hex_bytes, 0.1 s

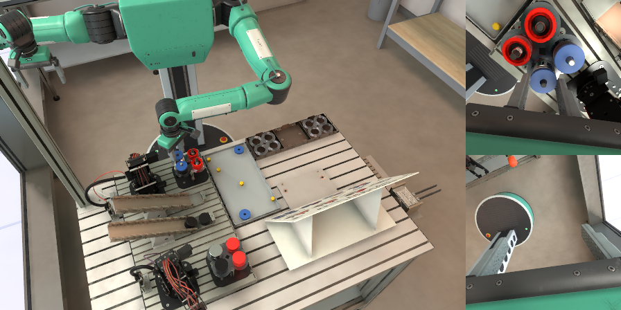R -644 757 922, -1 100 1, -98 -1 -21, 110. L -216 986 791, 0 100 1, -53 1 -85, 39. Base. Camera 1926, -1 78 62, 100 1 0

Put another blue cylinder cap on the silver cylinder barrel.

8008008008008008000008038067FC8008008008E4800800800
